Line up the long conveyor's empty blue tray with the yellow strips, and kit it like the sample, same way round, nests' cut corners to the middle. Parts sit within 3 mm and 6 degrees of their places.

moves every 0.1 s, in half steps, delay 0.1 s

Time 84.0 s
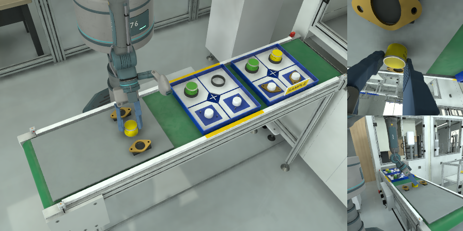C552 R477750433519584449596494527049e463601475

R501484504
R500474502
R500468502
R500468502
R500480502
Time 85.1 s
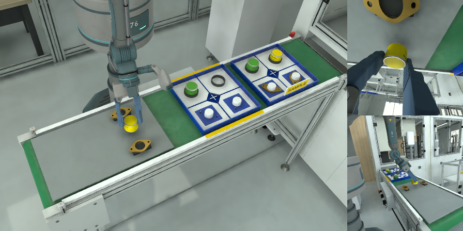C552 R478743434520584449596494528048e464594479

R555466548500488500500
R568462556500484500500
R574468563500482500500
R579476566500482500500
R581484567500482500500
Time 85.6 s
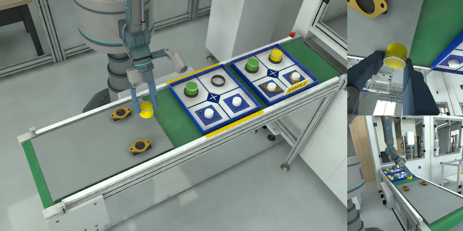C552 R495735448525584452592495540048e477585488

R581490569500482500500
R581492569500484498500
R581494569500482498500
R581494569500482498500
R581496569500482500500
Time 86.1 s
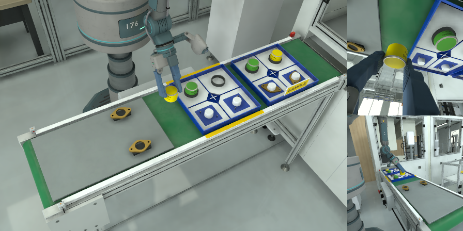C552 R516733466533584457584495554048e496584498

R581498569502482500500
R579500570502482498500
R579502568502482498500
R579504568500482500500
R577504566500482500500
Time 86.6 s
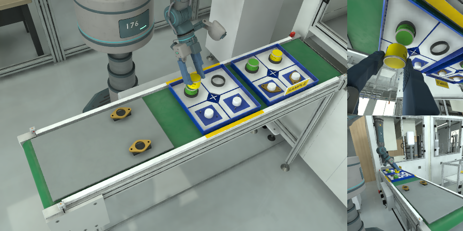C552 R538734485539584463574495567048e512585513

R570508561500482498500
R560514555502482498500
R550522545502484498500
R538528535500484500500
R530528529500484500500
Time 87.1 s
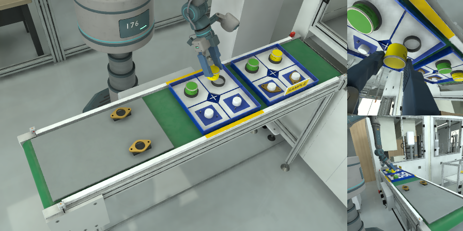C552 R555738499545584469563495577048e523590522

R524526526500484500500
R516518519502490498500
R509510513502494498500
hold
hold
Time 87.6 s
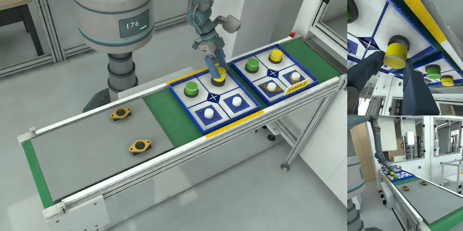C552 R561744504548584474555495583048e527595523

hold
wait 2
R496498499
hold
hold
R498496500
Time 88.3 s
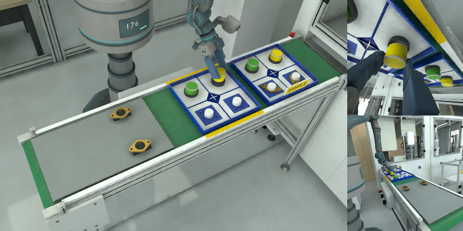C552 R560744504548584474555494583048e527595523

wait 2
R498500500
R498504500
R498510500
R498514500
R496516501
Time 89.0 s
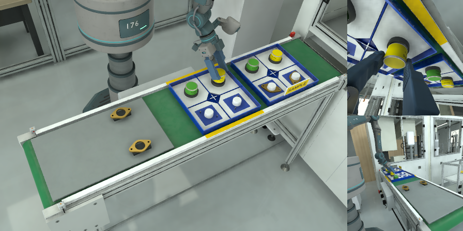C552 R561747504548584474555494583048e528598522

R496516503
R498510502
R498506500
hold
hold
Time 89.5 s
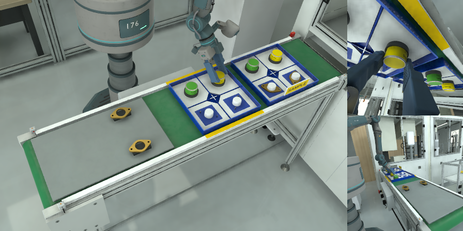C552 R560750504548584474555494583048e529601521

hold
R498498500500498500514
R498498500500498500509
hold
hold
hold
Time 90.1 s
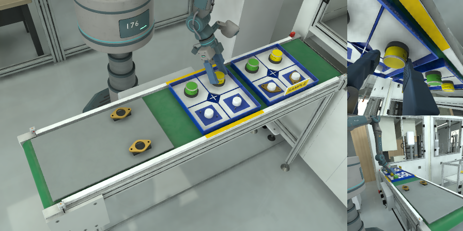C552 R561750504548584475554495584058e529601521

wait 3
R498490502
R498482502
R498466502500502500500
R496454499500504500500
R485448485500508500500
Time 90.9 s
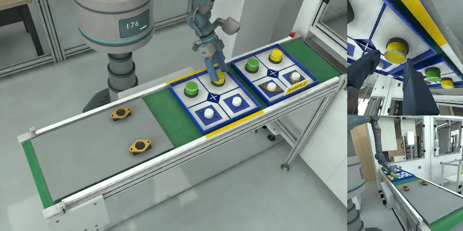C552 R561744504548584474555495583058e527595523

R473454469500516500500
R460468451500526498500
R449482439500532498500
R443490432500536498500
R441490430500538500500
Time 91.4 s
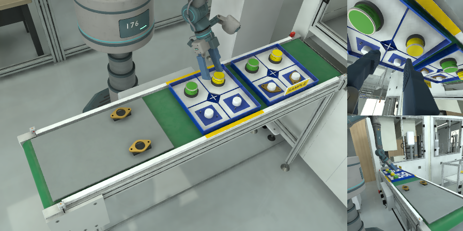C552 R550737491541584463574493567058e519588518

R439490431498538500500
R439492431498538498500
R439492431498538498500
R441492428498538500500
R441494430498538500500
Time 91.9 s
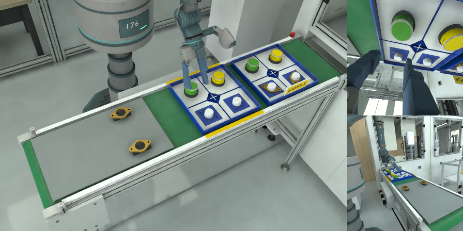C552 R534735472526583451592493538058e511587509

R441496430498538498504
R439496433498538498500
R439496433498538500500
R439496433498536500497
R439496433498538500500
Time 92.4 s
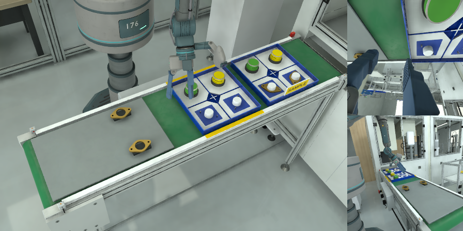C552 R519735453509583444600492504059e503587501

R439498433498538500500
R442498434498536500500
R442500434498536500500
R442500434498538498500
R442502436498538498504
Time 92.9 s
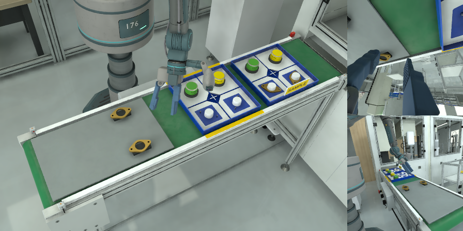C552 R503735434489582444595491469059e495591493

R442500436496538501500
R443502438498538500500
R445504442498536500500
R451510449498536500500
R459514457496536503500
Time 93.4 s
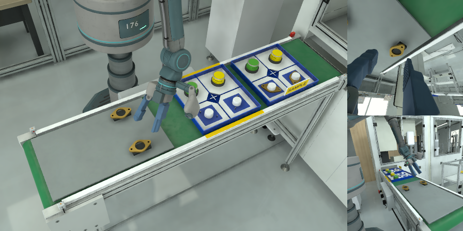C552 R488737417471582451578491438063e489598485

R465518466498536502500
R472520473498536500503
R475520477496534501503
R478518482496530501497
R485514489498522500500
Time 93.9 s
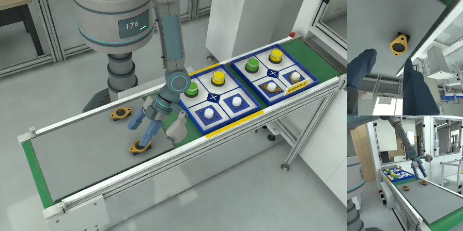C552 R480743409455581462554490417060e488610479

R491508494498514500500
hold
hold
hold
R500496502500500500500
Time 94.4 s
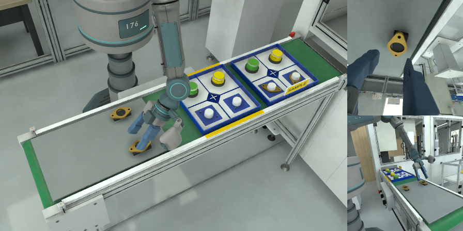C552 R479745408453581464549490413060e488612478

R500498502
R500502502
R500508502
R500514502
R500520502
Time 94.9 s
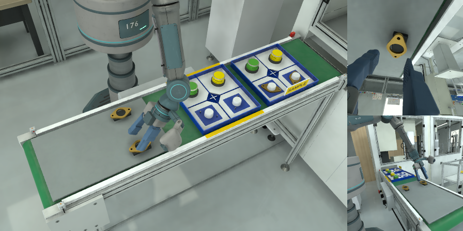C552 R479747408453581464549490413060e489614478

R500522502
R498520502
R498512502
R501506504
hold
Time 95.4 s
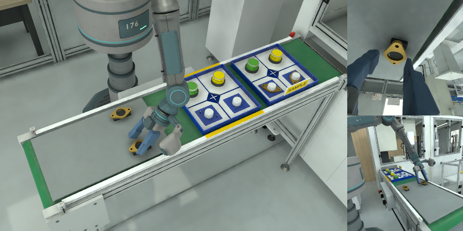C552 R479752408453581464549490413060e489619477

hold
R498498502500500500476
hold
hold
R500496502
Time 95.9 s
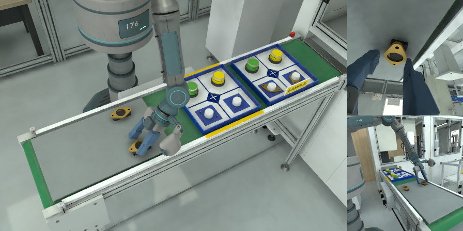C552 R479752408453581464549490413049e489619477

hold
hold
R501494504
R501484504
R500472502
R500466502
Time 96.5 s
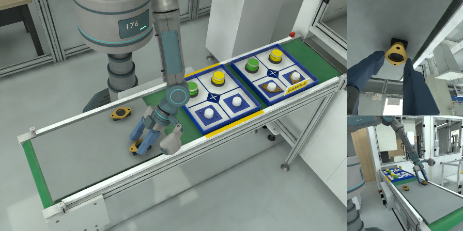C552 R479750408453581464549490413048e489616477

R500468502
R500478502
hold
hold
hold
hold
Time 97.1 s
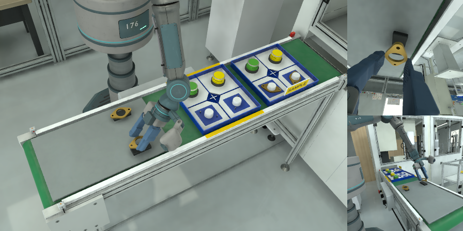C552 R479746408453581464549490413048e488613478

hold
R501496506
hold
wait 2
R512496510500498500500
R526494519500494500500
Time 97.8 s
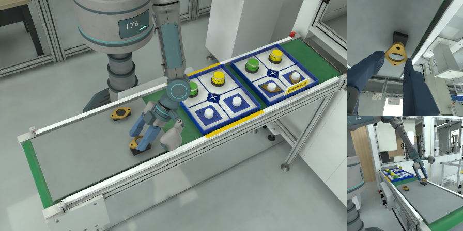C552 R480746408453581464549490414048e489613479

R549490531500490500500
R570488541500486500500
R586488552500482500500
R593488557500480500500
R595490558500480500500
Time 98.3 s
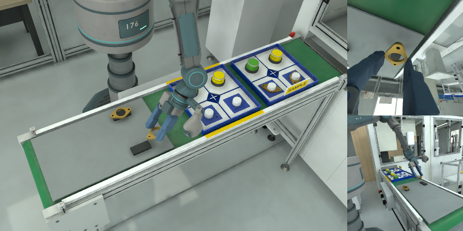C552 R500743420459580457561490422048e501608487

R595490558500480500500
R595492558502480500500
R595492558502480500500
R593494559502480500500
R593496559500480500500
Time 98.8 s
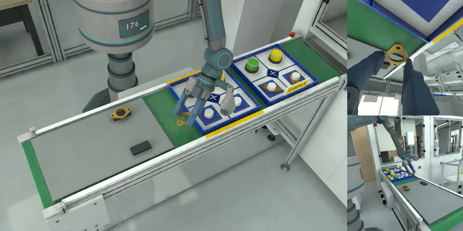C552 R526742435467580451575490435048e515606500

R593500557500480500500
R593500557500480498500
R593500559502480498500
R593502559502480500500
R591504555500480500500
